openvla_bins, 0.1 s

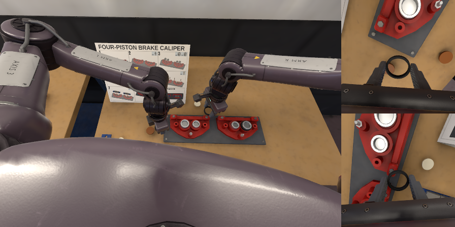R 182 -17 670, 0 42 91, -33 -85 40, 44. L -45 57 636, 0 43 90, 33 85 -40, 50. Base. Camera 697, 0 -43 -90

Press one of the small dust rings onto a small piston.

128 128 128 128 128 128 84 128 128 128 128 128 128 98 132 130 117
